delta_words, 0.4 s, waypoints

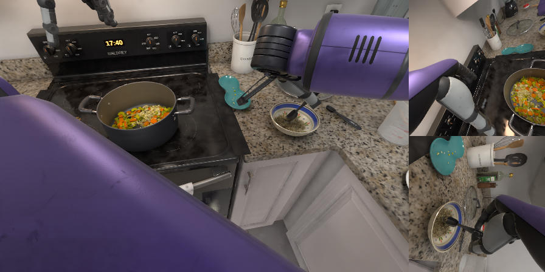R 358 414 564, 73 68 -5, 8 -2 100, 0, tips 29 63 196, 31 99 198, 11 79 109, -17 75 98, -39 73 89. L -379 235 684, 0 100 0, -57 0 -82, 168, tips 26 19 216, 37 -182 218, 7 -183 219, -22 -184 213, -49 -181 180. Camera 547, -1 73 68, 100 1 0

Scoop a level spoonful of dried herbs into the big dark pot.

R right 56 down 7 near 12 tipnear 1t501506498i501495498m500500500r500501500l501500500 L right 0t500500500i500500500m500500500
